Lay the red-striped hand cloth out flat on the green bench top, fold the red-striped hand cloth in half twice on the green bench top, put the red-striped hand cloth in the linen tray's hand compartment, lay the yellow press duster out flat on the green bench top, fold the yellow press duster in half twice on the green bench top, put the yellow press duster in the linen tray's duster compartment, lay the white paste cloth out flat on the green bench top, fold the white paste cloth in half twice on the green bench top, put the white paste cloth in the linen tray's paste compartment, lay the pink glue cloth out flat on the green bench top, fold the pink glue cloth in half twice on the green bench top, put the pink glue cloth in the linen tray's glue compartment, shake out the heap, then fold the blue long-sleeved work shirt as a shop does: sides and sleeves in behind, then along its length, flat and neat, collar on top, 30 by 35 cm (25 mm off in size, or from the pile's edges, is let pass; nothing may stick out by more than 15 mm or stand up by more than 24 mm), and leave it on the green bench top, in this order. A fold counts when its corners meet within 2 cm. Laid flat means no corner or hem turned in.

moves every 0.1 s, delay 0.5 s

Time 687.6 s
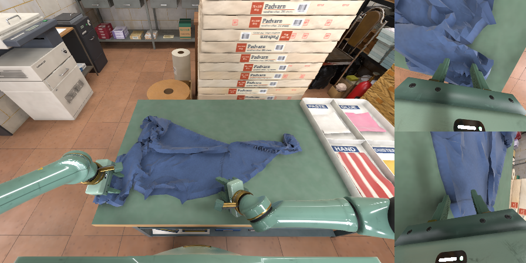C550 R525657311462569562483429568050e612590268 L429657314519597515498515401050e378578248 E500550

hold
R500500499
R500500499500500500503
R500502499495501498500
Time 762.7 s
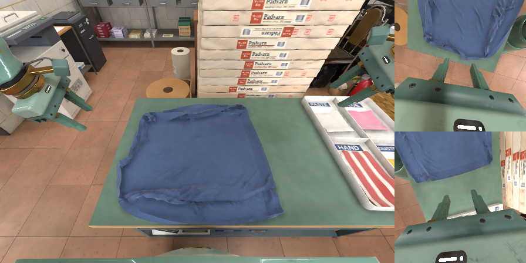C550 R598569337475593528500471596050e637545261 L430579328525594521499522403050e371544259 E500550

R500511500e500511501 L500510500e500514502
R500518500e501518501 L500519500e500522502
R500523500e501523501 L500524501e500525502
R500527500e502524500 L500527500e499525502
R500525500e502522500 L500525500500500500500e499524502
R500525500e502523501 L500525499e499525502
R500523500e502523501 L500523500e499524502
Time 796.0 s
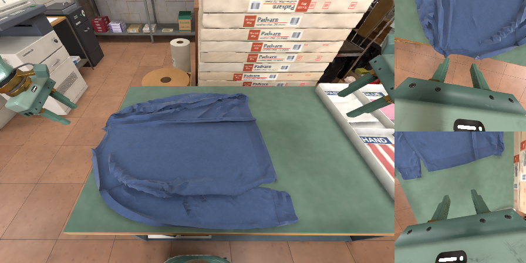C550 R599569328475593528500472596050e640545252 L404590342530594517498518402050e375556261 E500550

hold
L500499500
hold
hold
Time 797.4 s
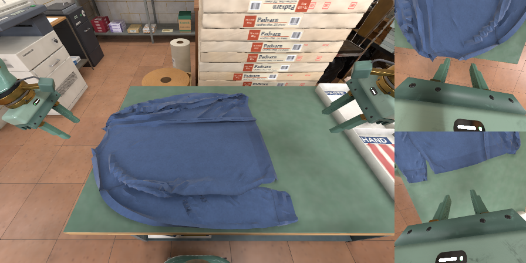C550 R589583321479596521500479598045e639548252 L414595326526596507485511402047e371553253 E500550

R474534481494500498500 L523521465496510503497
R474535481493500498500 L523522465496509503500
R476532483494501498500 L521520468497509503500
R485519489496500498500 L513512480498506501500
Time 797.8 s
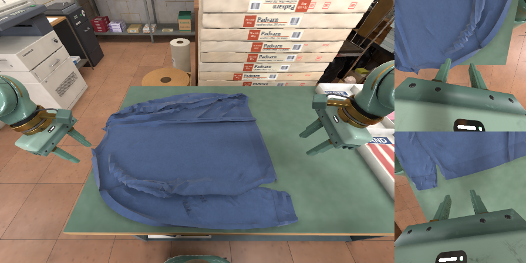C550 R580596314482597513501487599042e638552254 L422603313522597499473506404043e370553250 E500550

R495506496499500499503 L504504492
R500500499 L500500499
R501500499500500500495
hold
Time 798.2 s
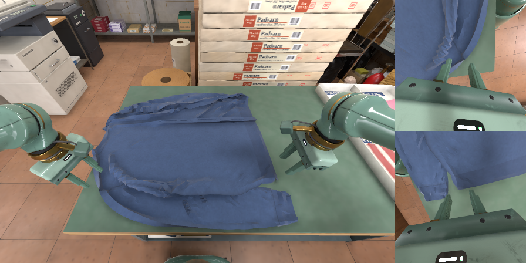C550 R567612305485599502501498600042e633562260 L433614296516598491458499409040e370556249 E500550

R500499500
hold
hold
hold
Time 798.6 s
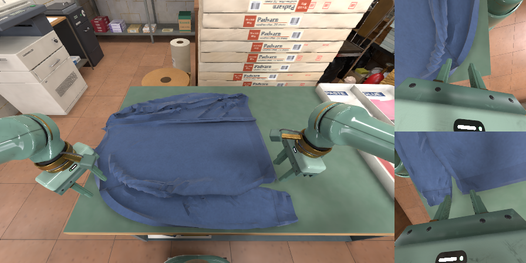C550 R566614304486599501501499600040e632563261 L434615294516598490456498410040e370557249 E500550

hold
hold
hold
R501500500
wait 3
R500507500500500499503 L501507499501505502504
R501514501500500497500 L503514499502510504500
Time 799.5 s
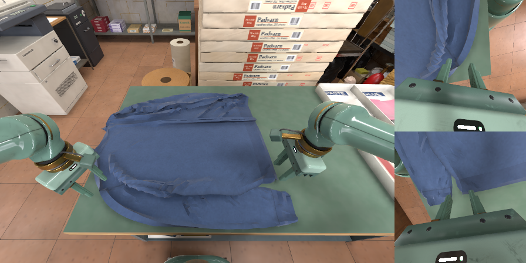C550 R566614304486599501501499600040e632563261 L434615294516598490456498410040e370557249 E500550

R502517502500500496495 L504517500503512505500
R502517502500500496494 L503517500503512505500
R502517501500500496500 L503517499503511505500
R502516501500500496500 L503517498503510504500
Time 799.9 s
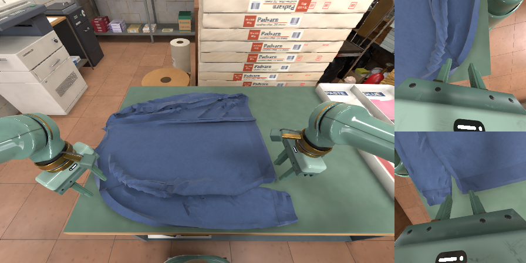C550 R567614304486599501501499600041e632563261 L434615294516598490455498410042e370557249 E500550

R501514501 L502514499502507503503
R500511500 L500511499
R499509500 L500509499501500500496
R499509499 L500509499
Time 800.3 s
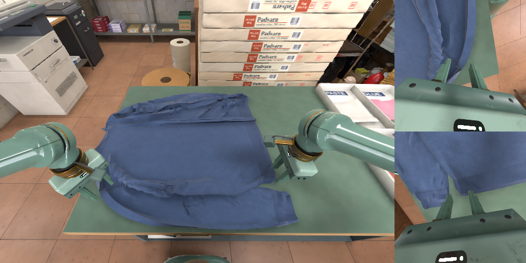C550 R567623305493600501501499600037e630567263 L436623294506599492439498421044e374564252 E500550

R500509499 L500508500500500500500
R501508500501500500495 L500508500500500500494
R501504501 L501505501
R501502502500500500494 L502502501500500500494
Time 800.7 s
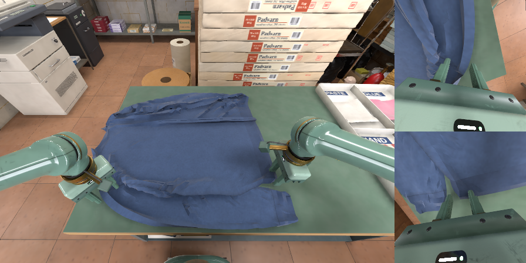C550 R567628305495600501501499600037e629570263 L437629293503600494435498424043e375567252 E500550

R501502503 L503502502
R501502503499500500495 L503502503499500500493
R501502503 L503502503
R501502503500500500495 L502502503500500500494
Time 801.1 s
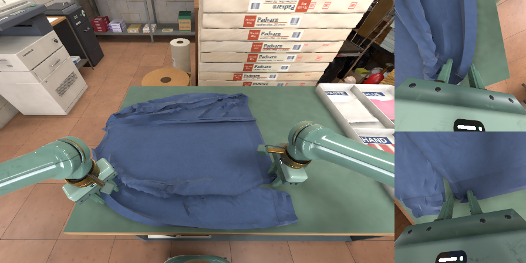C550 R567631306494600502501498600032e628571262 L437632294504600494435498424037e375568252 E500550

R500502504 L503502503
R500502503500500500495 L503502503500500500494
R500502503 L503502503
R501502503499500499497 L502502502499500500497
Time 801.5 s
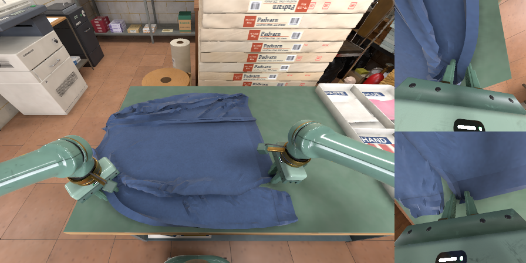C550 R568631307494600501501499600020e628571263 L438632295504600494435498424023e376569253 E500550

R500503504 L502502503
R500503504500500500495 L502502503500500500495
R500502503 L502501503
R501501503 L503501503
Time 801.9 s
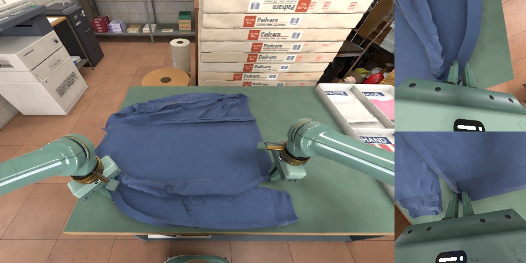C550 R567631308494600502501498600010e628571264 L439632296504600495434498425011e377570254 E500550

hold
hold
hold
R500497501499500501500 L500495502498498500500
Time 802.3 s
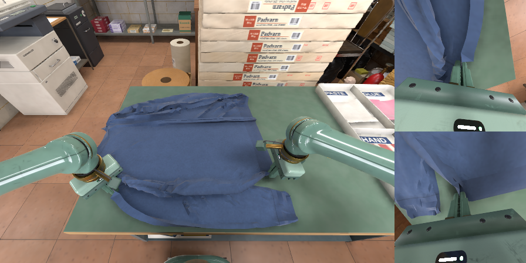C550 R567631310495600501500499600002e627572265 L440632297504600494434498425002e377571255 E500550

R501493502497500501500 L499489504497496501500
R501490503497500501500 L499485504496495501500
R501489502497500502500 L499485503496495501500
R501489502497500502500 L499485504496495501500
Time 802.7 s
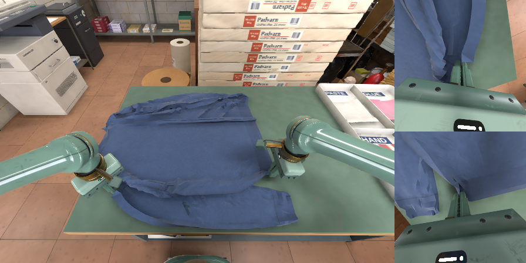C550 R568631310495600501500499600002e627572265 L440631298504600494434498425002e378571256 E500550

R501490502496500501500 L499486505496495501500
R500492504496500501500 L499487507496494501500
R500494506495501500500 L499489510496494502500
R501495507495500500500 L500490511496493502500
